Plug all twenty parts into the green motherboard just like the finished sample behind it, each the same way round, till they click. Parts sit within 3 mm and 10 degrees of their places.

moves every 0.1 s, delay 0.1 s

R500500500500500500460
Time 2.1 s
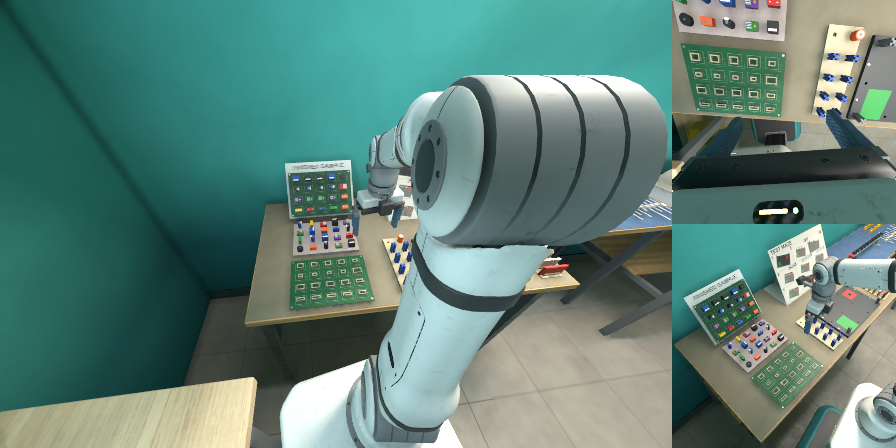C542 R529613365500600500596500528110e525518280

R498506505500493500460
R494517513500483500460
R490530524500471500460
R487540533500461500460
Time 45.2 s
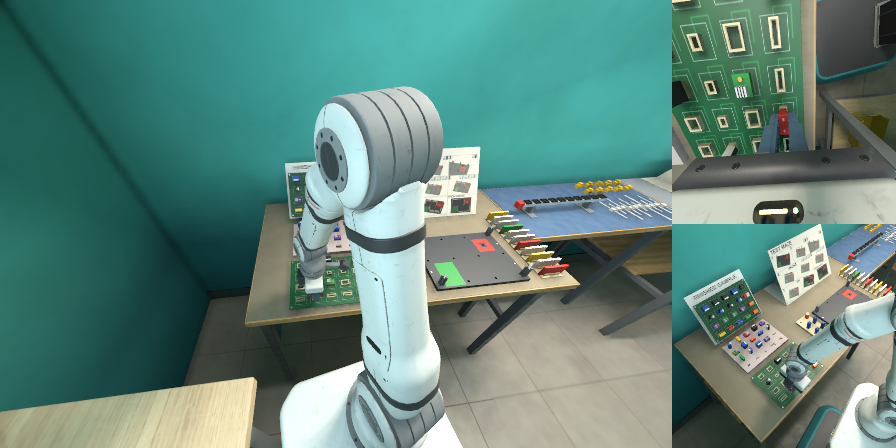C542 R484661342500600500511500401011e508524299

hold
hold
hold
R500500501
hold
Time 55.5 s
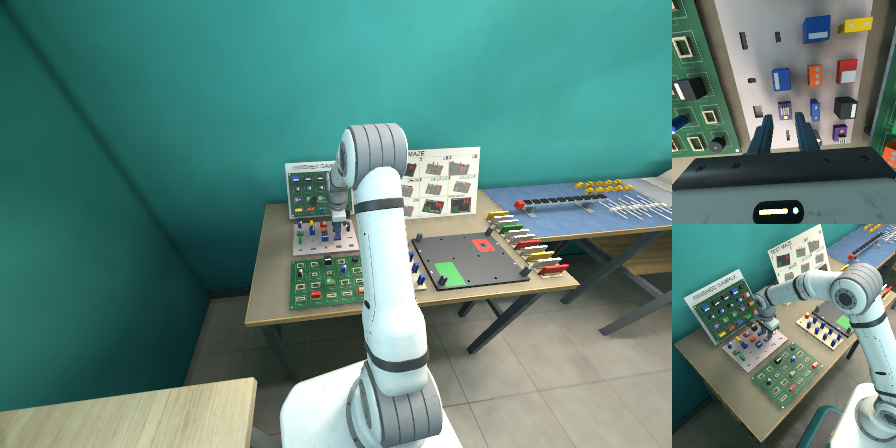C542 R502656408500600500489500599028e514542334

hold
R500509500
R500517499
R500520499
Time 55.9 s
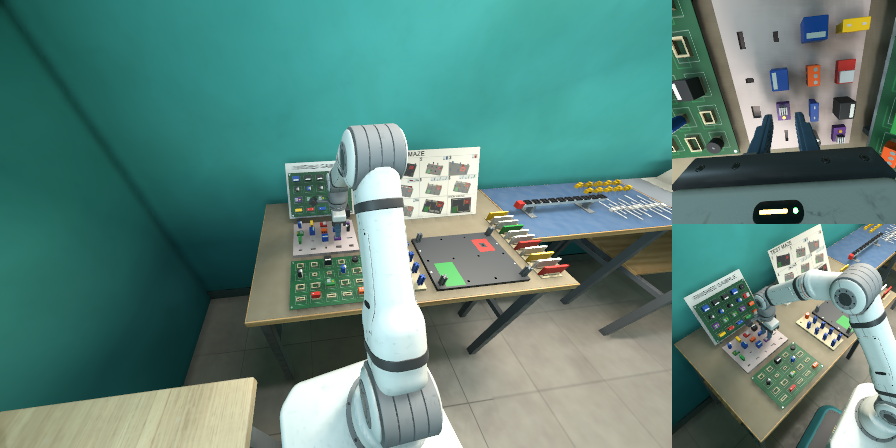C542 R502658408500600500489500599028e513543335

R500516500
R500510500
hold
hold
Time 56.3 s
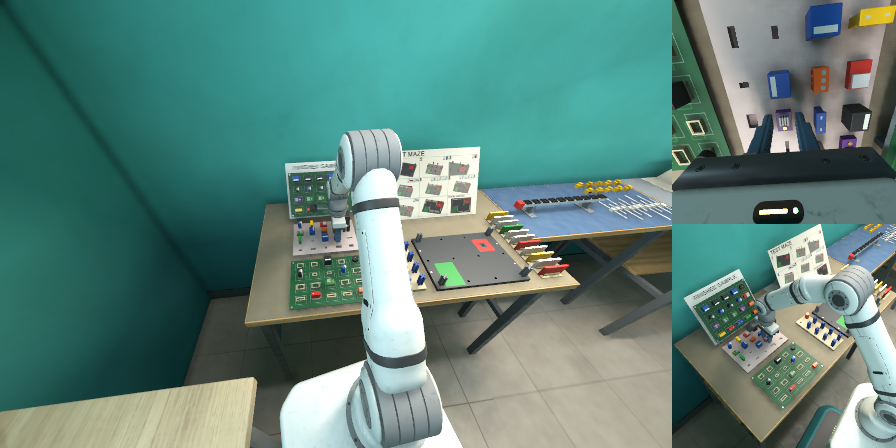C542 R502664407500600500489500599028e513545337

R500499500500500500472
hold
hold
hold
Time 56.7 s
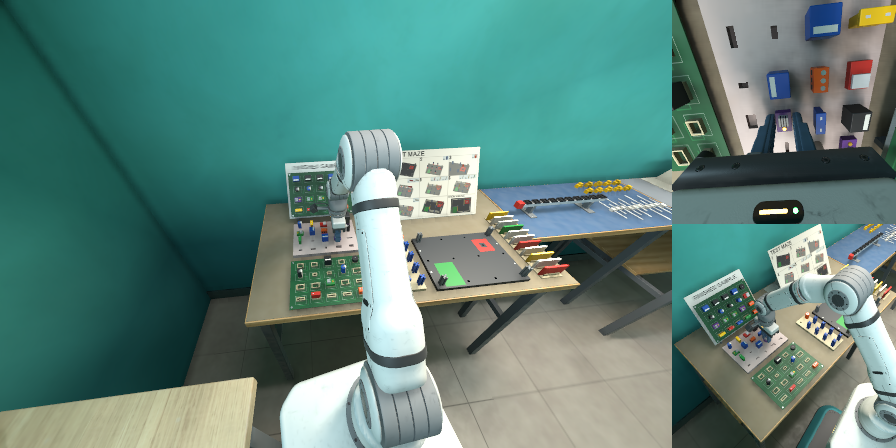C542 R502664408500600500489500599019e513545337

hold
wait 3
R500494499
R500488499
R500481500
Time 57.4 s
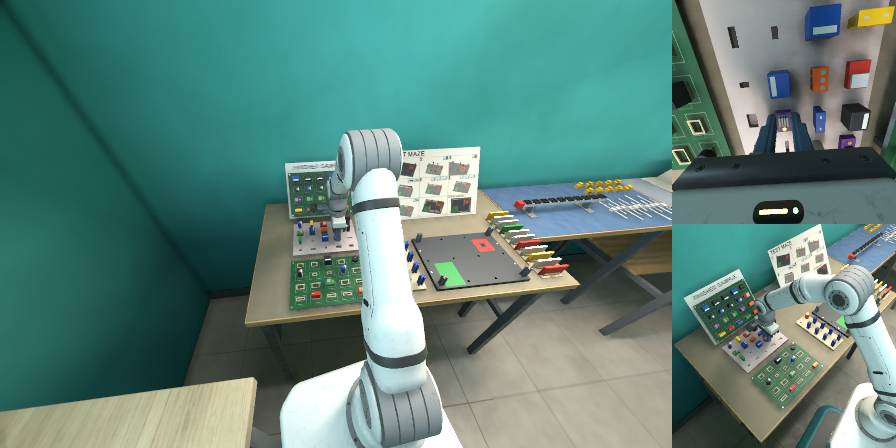C542 R502662407500600500489500599019e513544336

R500477499
R498476496
R494478489
R487487477
